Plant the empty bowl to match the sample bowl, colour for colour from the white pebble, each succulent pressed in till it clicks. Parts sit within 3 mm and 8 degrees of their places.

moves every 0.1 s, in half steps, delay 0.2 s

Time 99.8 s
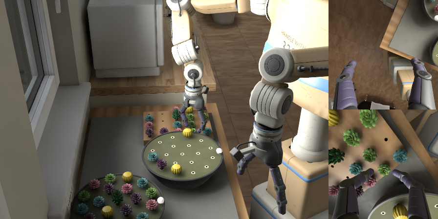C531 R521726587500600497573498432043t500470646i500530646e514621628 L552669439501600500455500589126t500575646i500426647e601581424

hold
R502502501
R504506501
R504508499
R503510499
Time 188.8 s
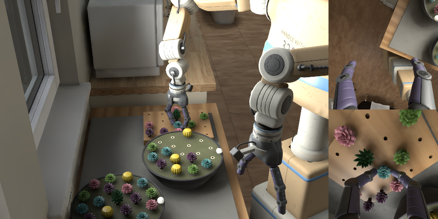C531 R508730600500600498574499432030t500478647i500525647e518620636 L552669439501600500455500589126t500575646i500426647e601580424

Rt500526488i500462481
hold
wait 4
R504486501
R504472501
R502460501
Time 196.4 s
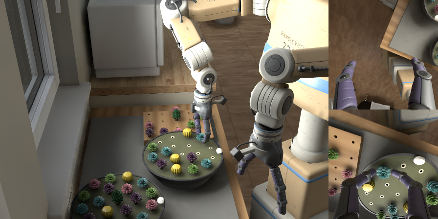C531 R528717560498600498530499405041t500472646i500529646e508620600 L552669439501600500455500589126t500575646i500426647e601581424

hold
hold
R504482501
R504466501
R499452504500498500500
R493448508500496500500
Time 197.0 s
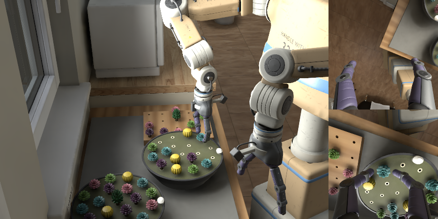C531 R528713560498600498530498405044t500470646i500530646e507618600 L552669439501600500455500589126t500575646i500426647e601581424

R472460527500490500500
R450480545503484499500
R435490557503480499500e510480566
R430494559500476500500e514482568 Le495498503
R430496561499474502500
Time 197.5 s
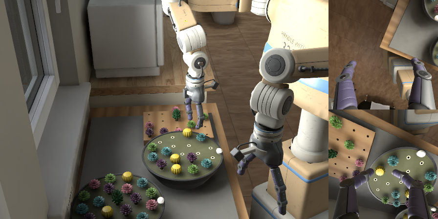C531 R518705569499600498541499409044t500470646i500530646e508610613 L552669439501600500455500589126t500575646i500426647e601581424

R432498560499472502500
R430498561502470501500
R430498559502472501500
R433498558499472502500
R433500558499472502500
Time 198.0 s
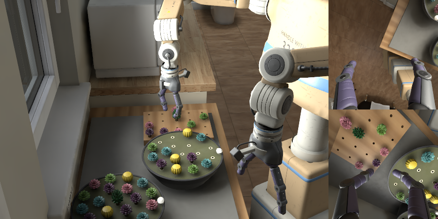C531 R495705587500600497565498424044t500470646i500530646e513608628 L552669439501600500455500589126t500575646i500426647e601580424

R439514554501476503500e498500499
R445532545501480503500
R466550527501484503500
R486562510501490503500
R499560502501494503500
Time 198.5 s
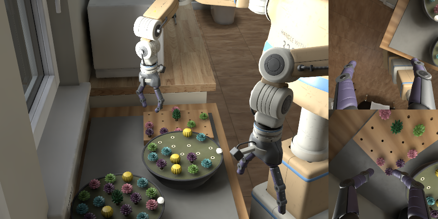C531 R481712598501600497578498437044t500470646i500530646e514611629 L552669440501600500455500589126t500575646i500426647e601580424

R504548499
R505534497
R503520497
R503508499
hold
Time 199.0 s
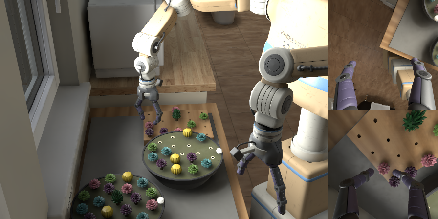C531 R481725599500600498580499439044t500470646i500530646e512618624 L552669439501600500455500589126t500575646i500426647e601580424

hold
R504496499
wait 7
R503500497
R503506497
R503508499
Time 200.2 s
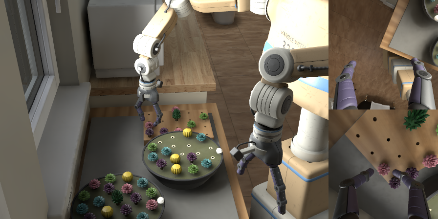C531 R481726599500600498579499439044t500470646i500530646e512618624 L552669440501600500455500589126t500575646i500426647e601580424

R504510499
R504510499500500500500
R503506499
hold
R504498499
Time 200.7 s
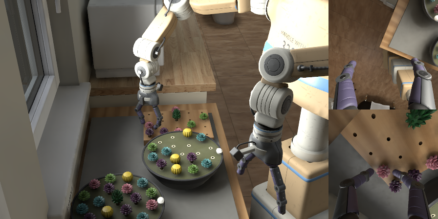C531 R481729598500600498579499439044t500470646i500530646e512621623 L552669440501600500455500589126t500575646i500426647e601580424

hold
hold
Rt500505500i500495500
hold
Rt500505500
Rt500505500i500495500
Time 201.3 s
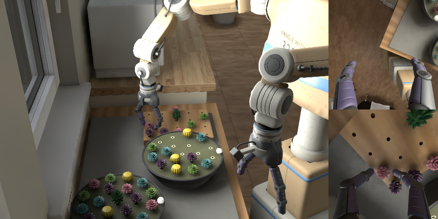C531 R481729598500600498579499439039t500472646i500528646e512621623 L552669439501600500455500589126t500575646i500426647e601580424

Rt500505500
Rt500505500i500495500
Rt500505498i500492498
Rt500514494i500478491
Rt500523489i500466483
Rt500524489i500464482
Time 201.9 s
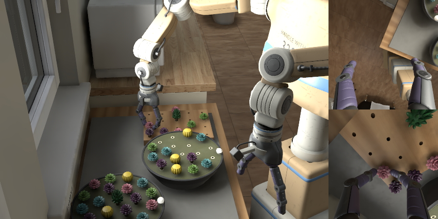C531 R481729598500600498579499439029t500478646i500523647e512621623 L552669439501600500455500589126t500575646i500426647e601580424

Rt500525489i500464482
hold
hold
Rt500524489
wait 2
R503486499
R502472501
R504460501
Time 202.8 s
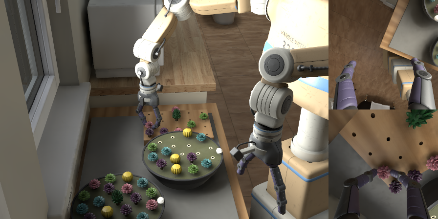C531 R481728598500600498579499439026t500479645i500522646e512620623 L552669439501600500455500589126t500575646i500426647e601580424

R504450499
R503436497
R502424492e499460508
R508418482e497456503
R512418468e498458493
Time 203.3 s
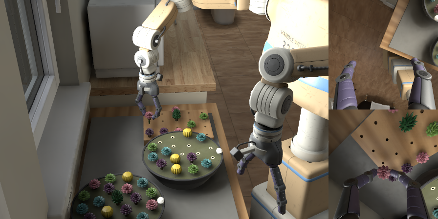C531 R481714598499600498579499439026t500479645i500522646e513612628 L552669440501600500455500589126t500575646i500426647e601580424

R517434449
R523454430
R525474416
R526492412
R527496410
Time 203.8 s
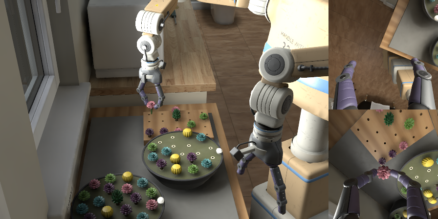C531 R485699582500600498579499439026t500479645i500522646e511604622 L552669439501600500455500589126t500575646i500426647e601581424

R526498414
R525502424
R522508438
R514520463
R507530483
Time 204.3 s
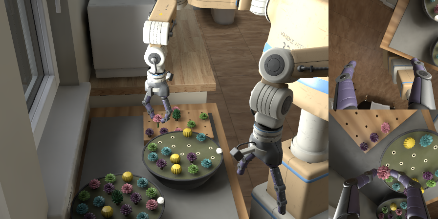C531 R491700561500600498579499439026t500479645i500522646e507606605 L552669439501600500455500589126t500575646i500426647e601581424

R503530497
R502520501e499510489
R501508503e501498492
Re499502496
hold
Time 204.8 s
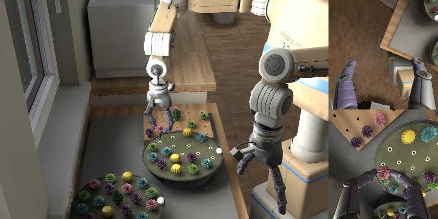C531 R491707558500600498579499439026t500479645i500522646e507609601 L552669439501600500455500589126t500575646i500426647e601580424

hold
hold
R503498499
R504502499
R504508499
R502510501
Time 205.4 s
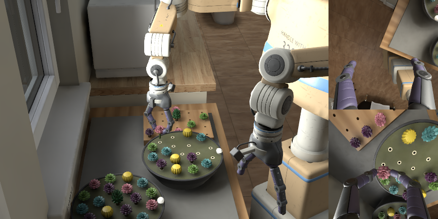C531 R492708558500600498579499439026t500479645i500522646e507610601 L552669439501600500455500589126t500575646i500426647e601580424

R502510501
R502512501
R502512501
R502510501
hold
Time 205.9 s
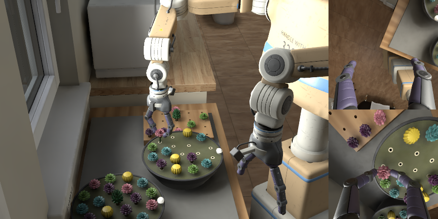C531 R492712558500600498579499439026t500479645i500522646e507613600 L552669439501600500455500589126t500575646i500426647e601580424

hold
hold
R504502501
R504508501
R502510501
R502510501
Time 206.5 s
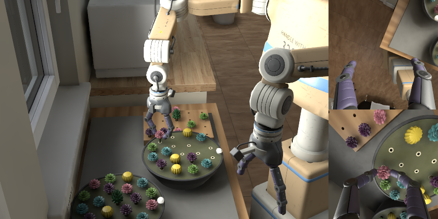C531 R492713558500600498579499439026t500479645i500522646e507614600 L552669439501600500455500589126t500575646i500426647e601580424

R504508499
R504506499
R502506501
R502504501
R502504501
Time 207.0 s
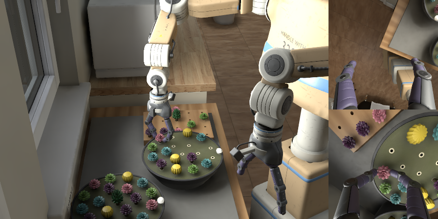C531 R491716558500600498579499439026t500479645i500522646e507616599 L552669439501600500455500589126t500575646i500426647e601580424

R504506499
hold
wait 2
R504500499
R504496499
R502496501
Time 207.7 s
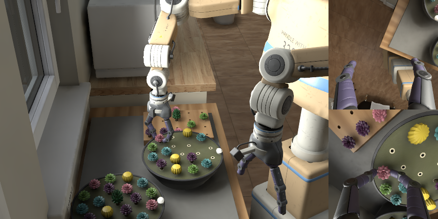C531 R491717558500600498579499439026t500479645i500522645e507616599 L552669439501600500455500589126t500575646i500426647e601580424

R503494499
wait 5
Rt500513496i500481494
Rt500501500i500499500
Rt500498500i500502500
Rt500496500i500504500
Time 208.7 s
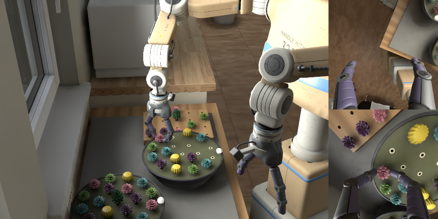C531 R491716558500600498579499439028t500478646i500522646e507616599 L552669439501600500455500589126t500575646i500426647e601580424

Rt500494500i500505500
Rt500494500i500505500
hold
hold
hold
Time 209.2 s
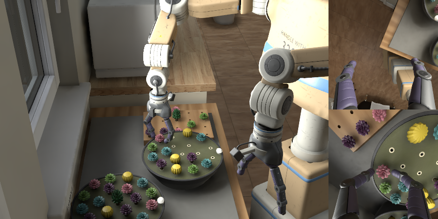C531 R491716558500600498579499439043t500470646i500529646e507616599 L552669439501600500455500589126t500575646i500426647e601580424

hold
hold
hold
R503498503
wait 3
R504482501
R504464501
R504448506
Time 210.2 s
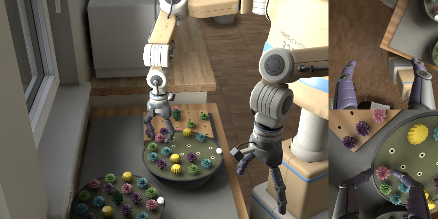C531 R492716558500600498579499439043t500470646i500529646e507615600 L552669439501600500455500589126t500575646i500426647e601580424

R510444516
R524460542e501472542
R542480566e509482564
R551494582
R551500584
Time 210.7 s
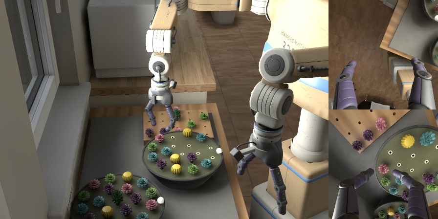C531 R496705567499600498579499439043t500470646i500529646e508608612 L552669439501600500455500589126t500575646i500426647e601580424

R549514581
R543528569
R528548543
R515564519
R506564506
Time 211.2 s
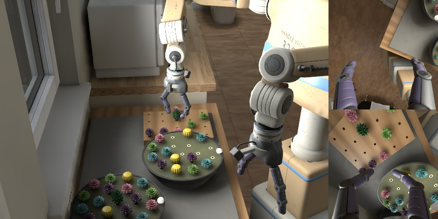C531 R507710585500600498579499439043t500470646i500529646e514612629 L552669440501600500455500589126t500575646i500426647e601580424

R504552501
R502536501e495518484
R502520501
R504508499
hold
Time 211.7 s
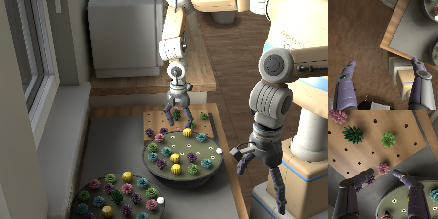C531 R508725587500600498579499439043t500470646i500529646e513619626 L552669439501600500455500589126t500575646i500426647e601580424

hold
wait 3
R501496498
hold
hold
hold
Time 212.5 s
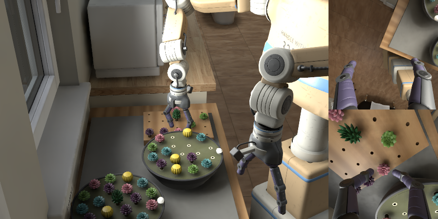C531 R508725587500600498579499439043t500470646i500529646e513619626 L552669439501600500455500589126t500575646i500426647e601580424

R503502499
R503506499
R502508501
R502510501
R504510499
R504506499
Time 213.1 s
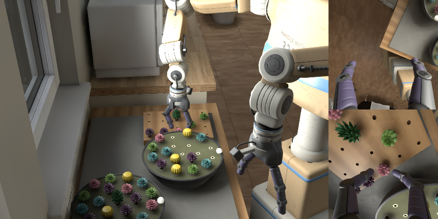C531 R508727587500600498579499439043t500470646i500529646e513620625 L552669439501600500455500589126t500575646i500426647e601580424

R502502501
hold
hold
hold
Rt500505500i500496500
hold
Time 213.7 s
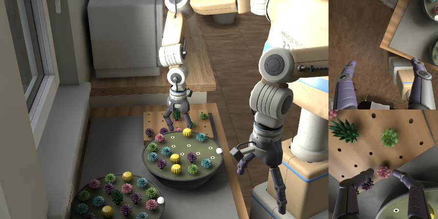C531 R508729587500600498579499439043t500470646i500529646e513621625 L552669439501600500455500589126t500575646i500426647e601580424

hold
Rt500504500i500496500
Rt500504500
Rt500504500i500496500
Rt500501500i500499500
Rt500509497i500486496
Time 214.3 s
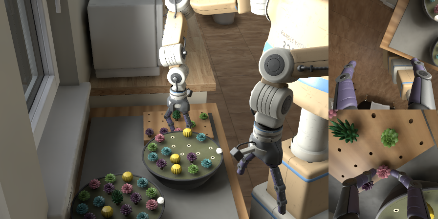C531 R508729587500600498579499439031t500477646i500524646e513621625 L552669439501600500455500589126t500575646i500426647e601580424

Rt500519493i500472489
Rt500525489i500464483
hold
Rt500525488i500464482
Rt500525489
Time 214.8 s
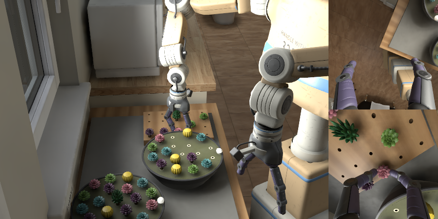C531 R508729587500600498579499439026t500479645i500522646e513621625 L552669439501600500455500589126t500575646i500426647e601580424

hold
hold
R503486499
R504472499
R504458501
R503446499
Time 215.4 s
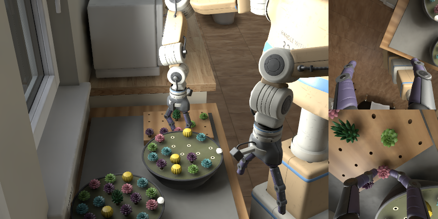C531 R508726587500600498579499439026t500479645i500522646e513620626 L552669439501600500455500589126t500575646i500426647e601580424

R503430497
R505420491
R514416477e493454489
R523420461
R534440440
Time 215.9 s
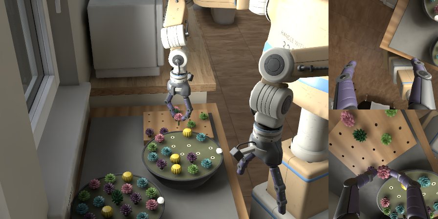C531 R509708584500600497579499439026t500479645i500522646e514610629 L552669440501600500455500589126t500575646i500426647e601580424

R542464423
R546482416
R549494415e480498399
R549498415e488500395
R546498416e495502398
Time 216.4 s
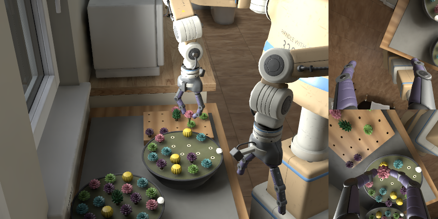C531 R520699564500600498579499439026t500479645i500522646e508605608 L552669439501600500455500589126t500575646i500426647e601580424

R549498413e502504396
R548498417e510506404
R544500424e515508414
R537506436e515512429
R524518459
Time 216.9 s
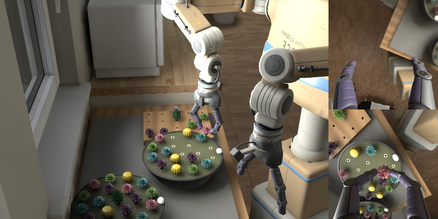C531 R532700541500600499579499439026t500479645i500522646e509607581 L552670439501600500455500589126t500575646i500426647e601581424

R511534485
R503532497
R501520503
R503510503
hold
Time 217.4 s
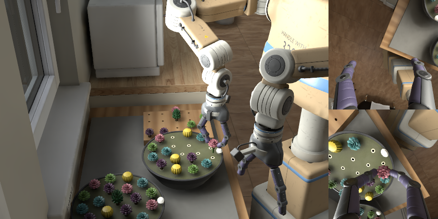C531 R535707535500600498579499439026t500479645i500522646e511612574 L552669439501600500455500589126t500575646i500426647e601580424

hold
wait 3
R501498504
hold
hold
hold
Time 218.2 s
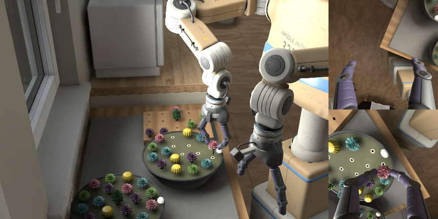C531 R535707536500600498579499439026t500479645i500522646e511613574 L552669439501600500455500589126t500575646i500426647e601580424

R502500501
R502504501
R501506503
R501508503
R501512503
R501512503
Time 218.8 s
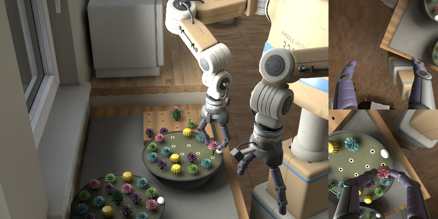C531 R535709535500600498579499439026t500479645i500522646e511614574 L552669439501600500455500589126t500575646i500426647e601580424

R502510501
R502510501
hold
hold
hold
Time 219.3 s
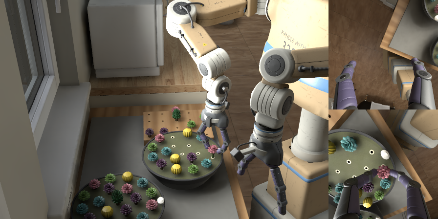C531 R535712535500600498579499439026t500479645i500522646e512617574 L552669439501600500455500589126t500575646i500426647e601580424

R501502503
R502508501
R502510501
R503510503
R503508503
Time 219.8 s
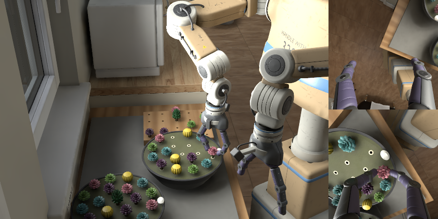C531 R535714535500600498579499439026t500479645i500522646e512618573 L552669439501600500455500589126t500575646i500426647e601580424

R501508503
R501506503
R501504503
R504506501
hold
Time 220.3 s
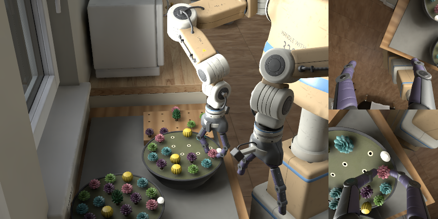C531 R535716536500600498579499439026t500479645i500522645e512619574 L553669439501600500455500589126t500575646i500426647e601580424

hold
hold
hold
R504502501
R504498501
R504496501
R502494501
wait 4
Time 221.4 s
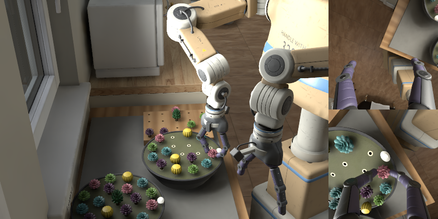C531 R535716535500600498579499439027t500478646i500522646e512619574 L552669439501600500455500589126t500575646i500426647e601580424

hold
Rt500513496i500481493
Rt500500499i500499500
Rt500498500i500502500
Rt500497500i500504500
R501496503t500494500i500506500
Rt500494500i500506500
Ri500503500
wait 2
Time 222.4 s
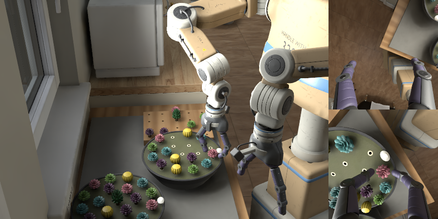C531 R535716535500600498579499439043t500470646i500529646e512619574 L552669439501600500455500589126t500575646i500426647e601580424

hold
R501482503
R503464505i500501500
R501450511500498500500
R498448520500496500500e490456518
R490464549500492500500
R485484579501490498500
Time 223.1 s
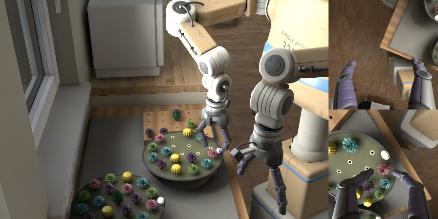C531 R535708537500600497580499440043t500470646i500530646e511612576 L552669439501600500455500589126t500575646i500426647e601581424

R483496593501486498500
R481500597502484501500
R481500599502482501500
R481498597502480501500
R481498599502480501500e512492611
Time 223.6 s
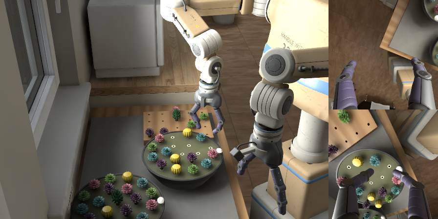C531 R530705559500600497587499450044t500470646i500530646e507610601 L552669439501600500455500589126t500575646i500426647e601581424

R481498597501480498500e524490613
R482498595500480500500
R484500596502482501500
R483512591502484501500
R487534580502484501500
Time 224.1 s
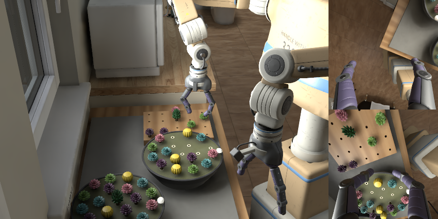C531 R524705586501600498595498468044t500470646i500530646e516609633 L552669439501600500455500589126t500575646i500426647e601580424

R492556550500488500500
R495568523500492500500
R498562508501496503500
R502550501
R505536497
